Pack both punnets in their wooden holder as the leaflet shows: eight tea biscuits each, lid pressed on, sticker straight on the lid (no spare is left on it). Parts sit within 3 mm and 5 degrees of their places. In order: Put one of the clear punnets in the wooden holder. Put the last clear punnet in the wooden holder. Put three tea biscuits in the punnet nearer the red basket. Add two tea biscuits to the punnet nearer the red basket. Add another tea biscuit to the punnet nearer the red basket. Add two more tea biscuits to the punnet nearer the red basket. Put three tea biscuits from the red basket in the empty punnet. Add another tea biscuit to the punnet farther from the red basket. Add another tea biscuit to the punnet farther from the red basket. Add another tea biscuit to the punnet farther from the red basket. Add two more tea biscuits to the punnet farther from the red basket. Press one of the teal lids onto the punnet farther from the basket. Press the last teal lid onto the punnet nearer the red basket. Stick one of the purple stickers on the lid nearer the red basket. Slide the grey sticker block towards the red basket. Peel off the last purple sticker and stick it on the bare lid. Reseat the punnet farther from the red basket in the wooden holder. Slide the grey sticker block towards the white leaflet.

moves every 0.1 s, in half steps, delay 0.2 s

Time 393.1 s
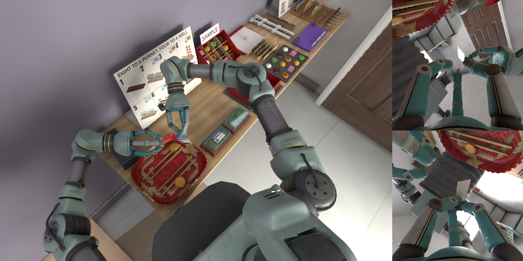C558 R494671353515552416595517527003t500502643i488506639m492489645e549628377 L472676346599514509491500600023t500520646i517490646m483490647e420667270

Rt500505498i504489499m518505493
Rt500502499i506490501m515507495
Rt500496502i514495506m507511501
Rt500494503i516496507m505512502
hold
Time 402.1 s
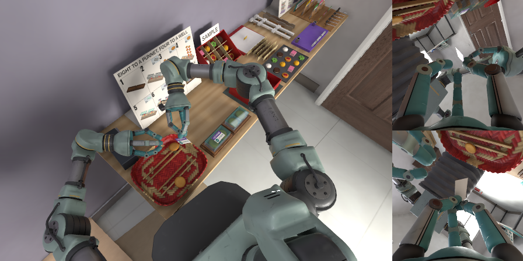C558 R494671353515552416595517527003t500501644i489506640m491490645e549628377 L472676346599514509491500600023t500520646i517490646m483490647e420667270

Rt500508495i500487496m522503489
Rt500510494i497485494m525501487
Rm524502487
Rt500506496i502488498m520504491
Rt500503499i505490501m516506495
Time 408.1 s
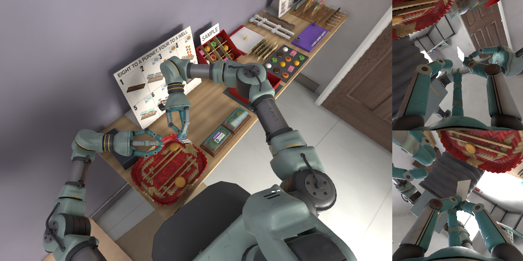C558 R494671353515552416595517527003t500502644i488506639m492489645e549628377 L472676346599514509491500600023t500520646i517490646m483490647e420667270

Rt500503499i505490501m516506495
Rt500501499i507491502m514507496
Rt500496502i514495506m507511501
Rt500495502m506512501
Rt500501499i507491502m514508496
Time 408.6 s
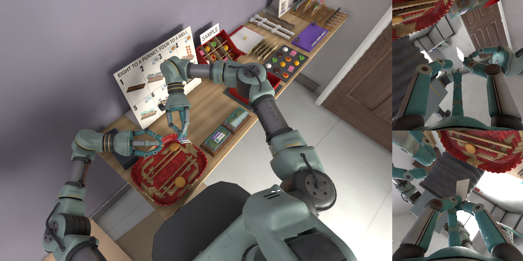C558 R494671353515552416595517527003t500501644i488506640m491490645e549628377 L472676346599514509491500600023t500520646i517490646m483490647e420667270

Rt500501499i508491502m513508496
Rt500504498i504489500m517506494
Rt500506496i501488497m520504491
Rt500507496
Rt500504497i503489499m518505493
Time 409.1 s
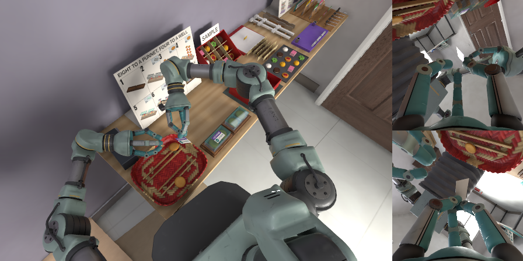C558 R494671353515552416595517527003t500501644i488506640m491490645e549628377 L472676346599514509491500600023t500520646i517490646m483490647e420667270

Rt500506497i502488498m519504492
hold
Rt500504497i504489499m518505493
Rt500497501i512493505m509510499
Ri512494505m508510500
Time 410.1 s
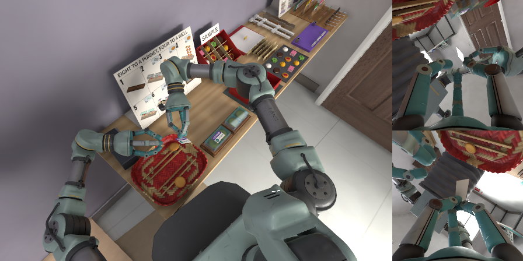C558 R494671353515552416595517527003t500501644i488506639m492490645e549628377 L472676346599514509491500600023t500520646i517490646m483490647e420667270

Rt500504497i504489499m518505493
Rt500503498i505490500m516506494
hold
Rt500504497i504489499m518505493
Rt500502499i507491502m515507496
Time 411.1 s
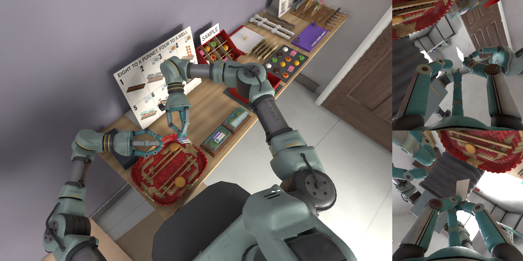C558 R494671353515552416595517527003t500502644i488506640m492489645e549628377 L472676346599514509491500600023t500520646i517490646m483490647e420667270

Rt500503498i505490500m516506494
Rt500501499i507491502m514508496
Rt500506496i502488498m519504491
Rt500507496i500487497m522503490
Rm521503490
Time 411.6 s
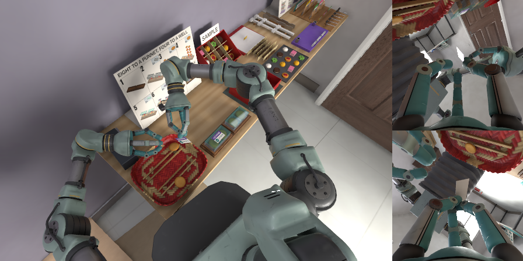C558 R494671353515552416595517527003t500501644i488506640m492490645e549628377 L472676346599514509491500600023t500520646i517490646m483490647e420667270

Rt500507496
Rt500503498i505490500m516506494
Rt500500499i509491503m512508498
Rt500497502i512493505m509510500
Rt500498501i511493504m510510499
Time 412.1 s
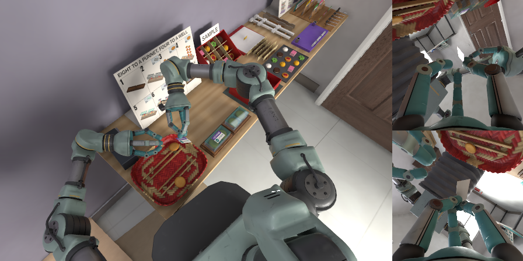C558 R494671353515552416595517527003t500502644i488506640m491490645e549628377 L472676346599514509491500600023t500520646i517490646m483490647e420667270

Rt500496502i514495506m507512500
Rt500495502i515496506m506512501
Rt500499500i509492503m512509497
Rt500506497i502488498m519504492
Rt500508495i499486496m523502489
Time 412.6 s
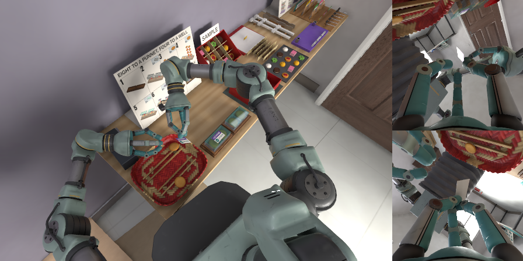C558 R494671353515552416595517527002t500501644i489507640m491490645e549628377 L472676346599514509491500600023t500520646i517490646m483490647e420667270

Rt500508495i499486496
Rt500504497i503489499m518505493
Rt500503498i505489500m516506494
Ri506490501m516506495
Rt500501499i508491502m513508496
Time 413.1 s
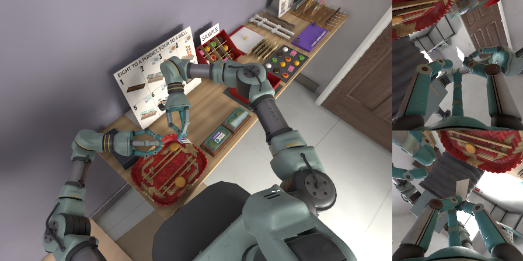C558 R494671353515552416595517527003t500502644i488506640m492489645e549628377 L472676346599514509491500600023t500520646i517490646m483490647e420667270

Rt500497502i513494505m508511500
Rt500496502i514495506m507511500
R501500496500502500500t500499500i509492503m512509497 L499500496502500501500
R501500496500504500500t500501500m513508497 L497500495
R501500496500506500500t500505497i503489499m518505493 L494500492504498501500
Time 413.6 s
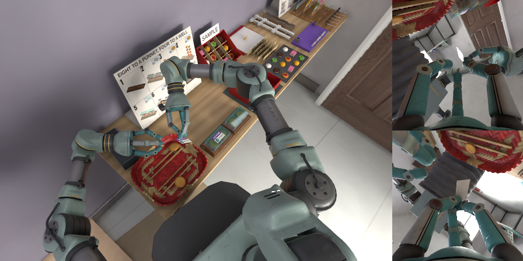C558 R494671353515552416595517527003t500501644i489507640m491490645e549628377 L472676346599514509491500600023t500520646i517490646m483490647e420667270

R501500496500508500500t500507495i500487496m521503490 L492500491506496500500
R499498496500510500500t500503498i505489500m516506494 L490500491508494501500
R499498496500514500500t500505497i502488498m519504492 L489498488510492501500
R499498497500516500500t500508495i499486496m523502489 L488498486510492501500
R499498497500520500500t500506497i502488498m519504492 L484498484512490502500
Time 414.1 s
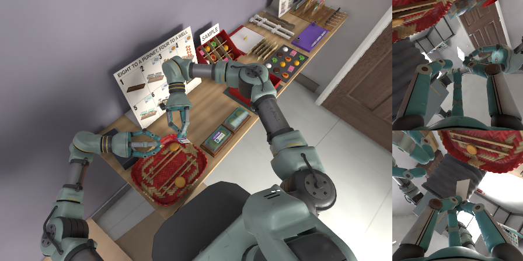C558 R493671353510552415596517522003t500502644i488506639m492489644e552628377 L470676345598514512488495599023t500520646i517490646m483490647e418668267

R499496497500522500500t500501500i508491503m513508497 L482498484512490502500
R499496497500524500500t500496502i513494506m507511500 L483496482514488502500
R497494497500526500500t500494503i516496507m505513502 L481496479516488501500
R496494499500530500500 L482496477518486502500
R496494499500532500500m506512501 L480496477520486502500
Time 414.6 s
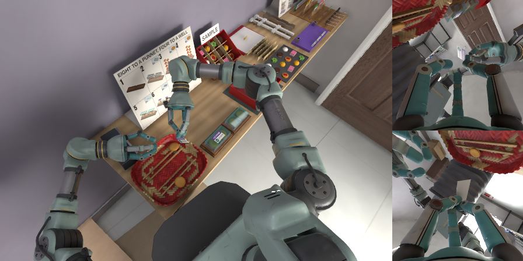C558 R492670353497552415598517507003t500501644i488507640m491490646e559630378 L467675343597514521481487597023t500520646i517490646m483490647e415671260

R496494499500534500500t500495502 L480496477522484503500e494524452
R497494497500536500500t500496502i513495506m508511500 L480494477524482504500
R495494496500540500500t500500499i509492503m512508497 L481496475524480504500
R495494496500542500500t500502498i506490501m515507495 L483496474526480504500
R495492496500542500500t500503498i505490500m516506494 L483496474527480502500
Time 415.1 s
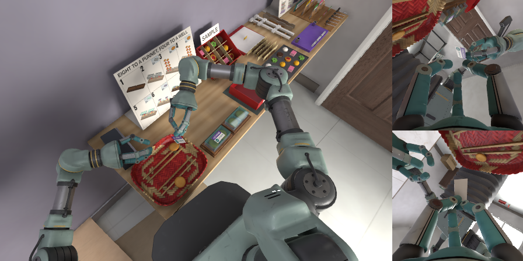C558 R491669353478552418597517485002t500501644i489507640m491490645e570632379 L463674339594511533471472591023t500520646i517490646m483490647e413676249

R495492496500542500500t500509495i499486495m523502489 L487494475528480503500
R493492496500544500500t500510494i497485494m525501487 L488494477527480502500
R493492496499544502500t500507495i500487496m522503490 L490494478527480502500
R494492494499544502500t500504497i504489499m517505493 L492496479527480502500
R494492494499542502500t500503498i505489500m516506494 L494496479528480503500
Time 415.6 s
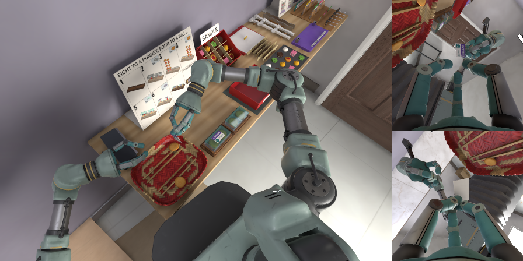C558 R489667353455552428589517457004t500502643i487506639m492489644e583634378 L460673335588506548460455580023t500520646i517490646m483490647e413682237

R494492494500542500500t500505497i503488499m518505493 L498496480528480505500
R494492494500542500500t500502499i507491502m514507496 L499496483528480505500
R494492494500544500500t500496502i513494506m508511500 L501496484526478504500
R494492494500544500500t500495503i515495507m506512502 L502496486527478502500
R492492491500544500500t500496502i514495506m507511500 L504498487527480502500
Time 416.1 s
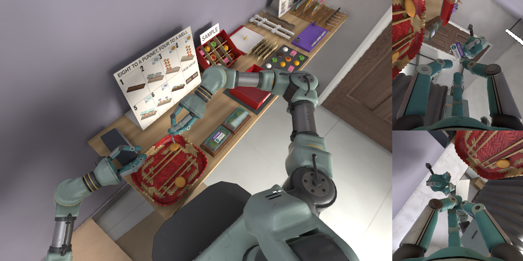C558 R487665352436553444573517434003t500502644i488506640m491490645e594634376 L459671332580498560451441564023t500520646i517490646m483490647e416688228

R492492491500542500500t500495502i515495506m506512501e525472493 L508498488527480502500
R490492491499542502500t500495502 L509498490527480502500
R490492491499542502500t500502498i506491501m515507495 L511498493527480502500
R492492491499542502500t500507496i500487497m521503491 L512498495526480504500
R493490489500540500500t500510494i498486494m524502487 L511500497526480504500
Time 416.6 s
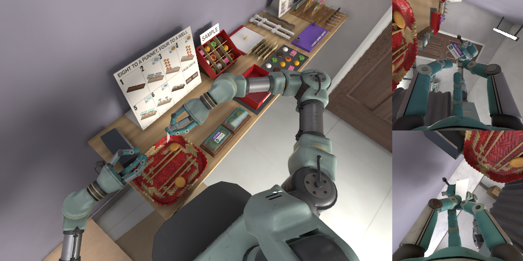C558 R484664352424553462553517417002t500501644i489506640m491490645e599630374 L459671330572489568445431547023t500520646i517490646m483490647e421694222

R493490489500536500500t500510494i497485494m525501487 L513500500524482504500
R491492489499534502500t500506497i502488498m519504492 L513500500522482503500
R491494489499532502500m519504492 L514500502520484502500
R490494491499530502500t500501499i507490502m514507496 L512502502518486502500
R492494493500528500500t500494503i516496507m505513502 L513502504516488501500
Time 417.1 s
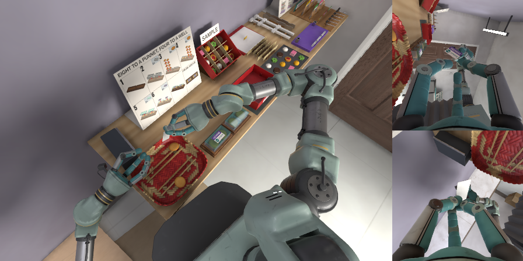C558 R482662350416553485528517406004t500502644i488506639m492489645e600625374 L461670331563478575442423526023t500520646i517490646m483490647e431702219

R491494495499526502500 L511502504516488501500
R493496496499524502500 L511502504515490500500
R495496496499520502500m506512501 L511502504512490502500
R496496494500518500500 L510502503510492501500
R497498495500514500500t500497501i512494505m508511499 L508500502510492501500
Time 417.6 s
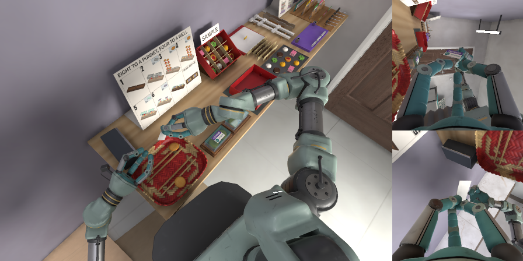C558 R480661350415552499512517402002t500501644i489507640m490490646e597628375 L463670332557470577441420513023t500520646i517490646m483490647e439707219

R497498495500512500500t500499500i509492503m512509497 L506502502508494501500
R497500497500510500500t500502498i506490501m515507495e484494505 L506502502
Rt500507495i500487496m522503490 L504502501504498501500
Rt500509495i498486495m523502489 L504500499504498501500
R501502498500502500500t500510493i497485493m525501486 L503502499
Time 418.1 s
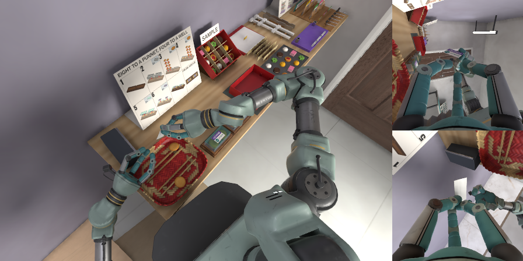C558 R480660350415552506504517402003t500501644i488506640m491490645e594629376 L464670333554467577441419507023t500520646i517490646m483490647e442709220

Rt500509494i498486495m523502488
Rt500505497i502488498m519504492
Rt500506497i502487498m520504492
Rt500502499i507490501m515507495
Rt500494503i516496507m505513502
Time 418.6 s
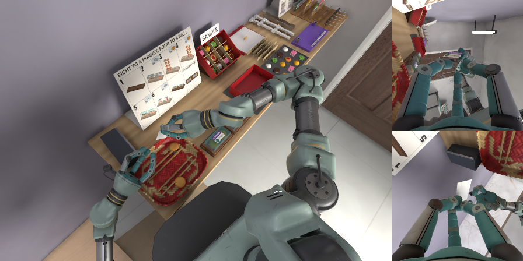C558 R480660350415552507503517401004t500502644i487506639m492489645e593628376 L465670333554466577442419505023t500520646i517490646m483490647e444709220

hold
hold
Rm506512501
hold
Rt500499500i510492503m512509497
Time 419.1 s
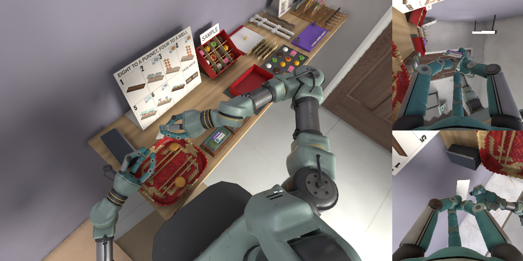C558 R480660350415552507503517401003t500501644i489507640m490490646e593628376 L465670333554466577442419505023t500520646i517490646m483490647e444709220

Rt500502498i506490501m516506495
Rt500505497i503488499m519504492
Rt500509494i498485494m524501487
hold
Rt500507496i500487497m521503490
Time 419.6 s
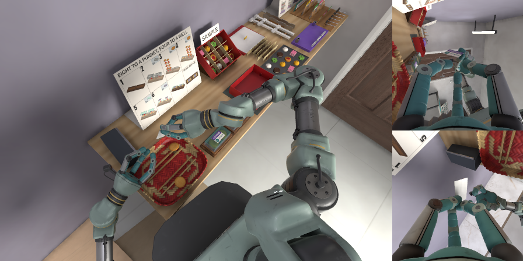C558 R480660350415552507503517401003t500502644i488506639m492489645e593628376 L465670333554466577442419505023t500520646i517490646m483490647e444709220

Rt500509494i498486495m523502488
Rt500508495i500486496m522503489
Rt500501499i508491502m513508496
Rt500497502i512493505m509510500
Rt500496502i514494506m507511500
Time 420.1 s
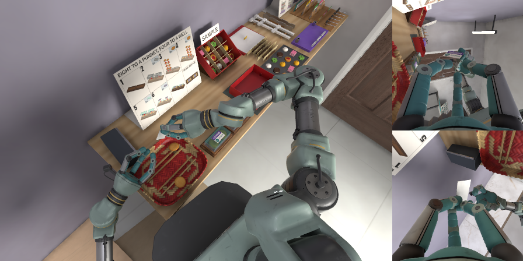C558 R480660350415552507503517401004t500502643i487506639m492489644e593628376 L465670333554466577442419505023t500520646i517490646m483490647e444709220

Rt500494503i516496507m505512501
Rm506512501
Rm506512501
Rt500502498i506490501m515506495
Rt500506497i502488499m520504492
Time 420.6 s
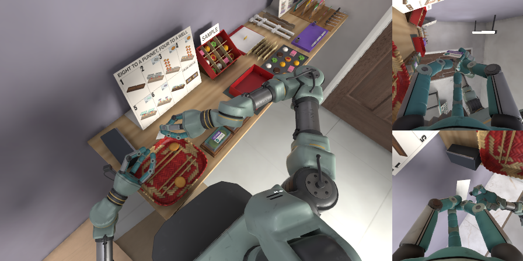C558 R480660350415552507503517401002t500501644i489507640m490490645e593628376 L465670333554466577442419505023t500520646i517490646m483490647e444709220

Rt500509494i499486495m523502488
Ri498486495m524502488
Rt500504497i504489499m517505493
Rt500506496i501487497m520504491
hold
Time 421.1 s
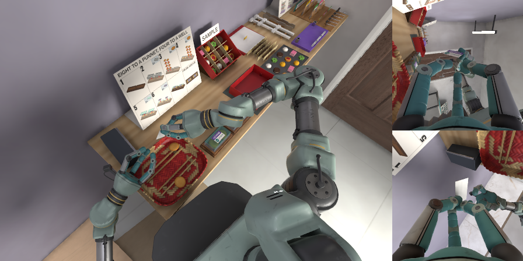C558 R480660350415552507503517401004t500502643i487506639m492489644e593628376 L465670333554466577442419505023t500520646i517490646m483490647e444709220

Rt500504498i504489500m517505494
Rt500499501i510492504m511509498
Rt500495503i515495507m506512501
Rt500494503i516496507m505512502
hold
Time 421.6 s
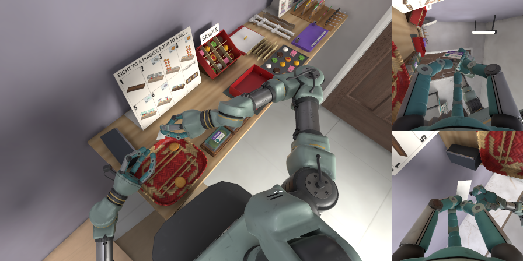C558 R480660350415552507503517401003t500502644i488507640m491490645e593628376 L465670333554466577442419505023t500520646i517490646m483490647e444709220

Rm506512501
hold
Rt500496502i514495506m507512500
Rt500500499i508492503m513508497
Rt500502498i506490501m516506495
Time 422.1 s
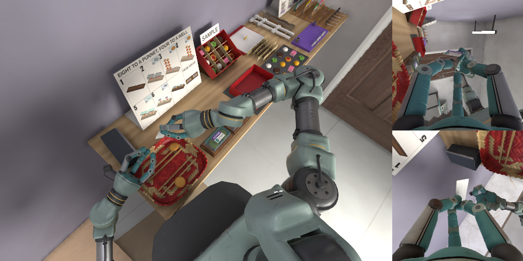C558 R480660350415552507503517401002t500501644i489507640m491490646e593628376 L465670333554466577442419505023t500520646i517490646m483490647e444709220

Rt500505497i503489499m518505493
Rt500508495i499487495m522503489
Ri500487496
Rt500506496i501488497m520504491
Rt500508495i500487496m522503489
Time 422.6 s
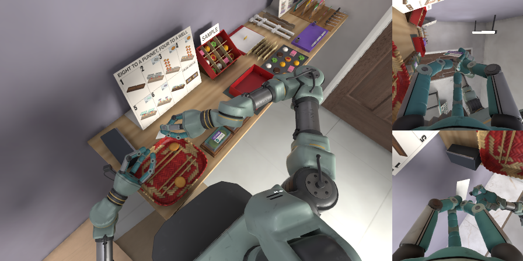C558 R480660350415552507503517401003t500502643i487506639m492489644e593628376 L465670333554466577442419505023t500520646i517490646m483490647e444709220

Rt500507496m521503490
Rt500504497i503488499m518505493
Rt500499500i509492503m512508497
Rt500496502i513494506m508510500
Rt500497501i512494505m509510499
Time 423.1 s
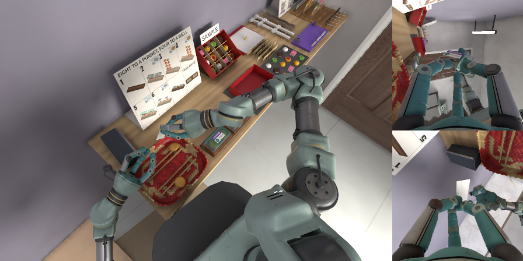C558 R480660350415552507503517401003t500502643i488506639m492490645e593628376 L465670333554466577442419505023t500520646i517490646m483490647e444709220

Rt500497502i513494506m509510500
Rt500497502m508511500
Rt500502499i507491501m515507495
Rt500499500i509492503m512509497
Rt500501499i508491502m514508496
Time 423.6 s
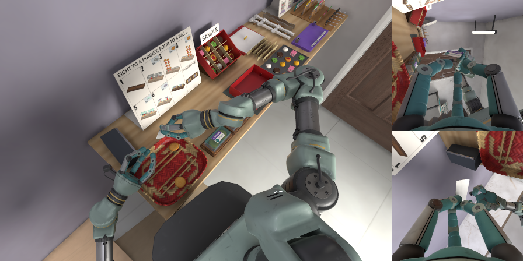C558 R480660350415552507503517401003t500501644i488507640m491490645e593628376 L465670333554466577442419505023t500520646i517490646m483490647e444709220

Rt500506496i501487497m520504491
Rt500508495i499486496m523502489
hold
Rt500507496i501487497m520504491
Rt500504498i504489500m517506494
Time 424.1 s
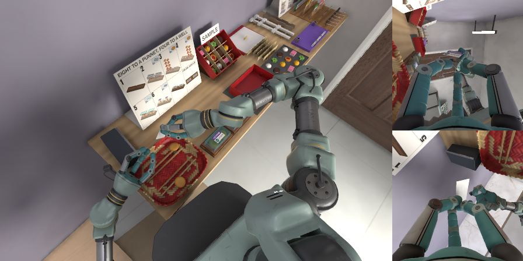C558 R480660350415552507503517401004t500502643i487506639m492489644e593628376 L465670333554466577442419505023t500520646i517490646m483490647e444709220

Rt500501499i508491502m513508496
Rt500494503i516496507m505512502
Rm505512502
hold
Rm506512501
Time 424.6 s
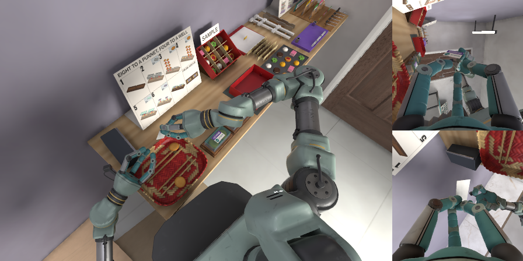C558 R480660350415552507503517401003t500501644i488506640m491490646e593628376 L465670333554466577442419505023t500520646i517490646m483490647e444709220

hold
Rt500498501i511493505m510510499
Rt500501499i508491502m513508496
Ri507491502m514507496
Rt500501499
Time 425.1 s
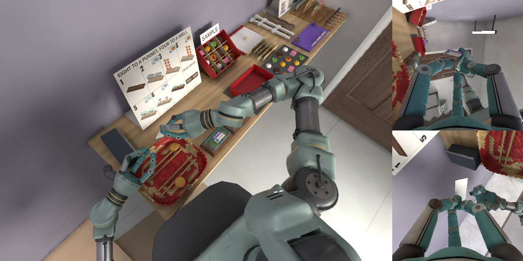C558 R480660350415552507503517401003t500501644i488506640m491490645e593628376 L465670333554466577442419505023t500520646i517490646m483490647e444709220

Rt500505497i503489499m518505493
Ri502488498m519504492
Ri503489498m518505492
Rt500504498i504489500m517506494
Ri504489499m518505493
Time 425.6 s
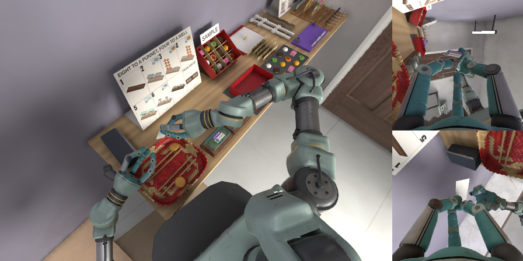C558 R480660350415552507503517401003t500501644i488506640m492489645e593628376 L465670333554466577442419505023t500520646i517490646m483490647e444709220

Rt500504497
Rt500499500i510493503m511509498
Ri510492504
Rt500504498i504489500m517506494
Rt500505497i502488499m519504492
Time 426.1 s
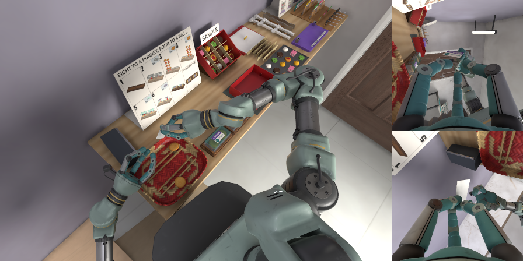C558 R480660350415552507503517401003t500501644i488506639m491490645e593628376 L465670333554466577442419505023t500520646i517490646m483490647e444709220

Rt500503499i506490501m516506495
Rt500500499i509492503m512508497
Rt500499500
Ri510492503m511509498
Rt500504497i504489499m518505493
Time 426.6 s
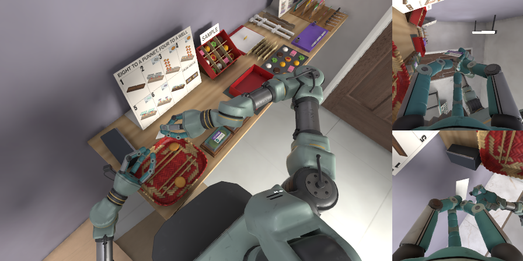C558 R480660350415552507503517401003t500501644i488506640m491489645e593628376 L465670333554466577442419505023t500520646i517490646m483490647e444709220

Rt500505497i503489498m519505492
Rt500508495i500487496m522503489
Rt500510494i497485494m525501487
Ri497485494m525501487
Rt500508495i500486496m522503489
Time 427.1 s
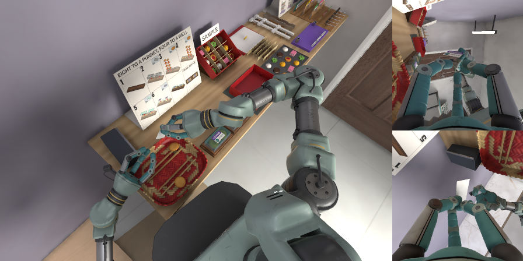C558 R480660350415552507503517401004t500502643i487506639m492489644e593628376 L465670333554466577442419505023t500520646i517490646m483490647e444709220

Rt500501499i507491502m514507496
Rt500497501i512493505m509510499
Rt500494503i516496507m505513502
Ri516496507
hold
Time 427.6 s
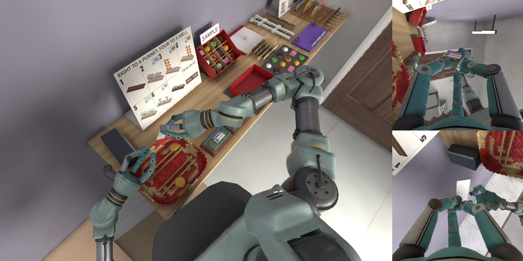C558 R480660350415552507503517401003t500501644i488506640m491490645e593628376 L465670333554466577442419505023t500520646i517490646m483490647e444709220

Rm506512501
Rt500498501i511493504m510510498
Rt500501499i508491502m514508496
Rt500505497i503489499m519505492
Rt500508495i499486496m523502489
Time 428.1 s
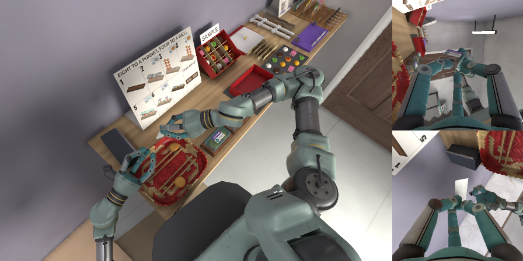C558 R480660350415552507503517401003t500501644i488506640m491490645e593628376 L465670333554466577442419505023t500520646i517490646m483490647e444709220

Rt500509494i498485494m524501487
Rt500507496i500487497m521503490
Rt500505497i502488498m519504492
Ri503488499m518505493
Rt500498501i511493504m510509499
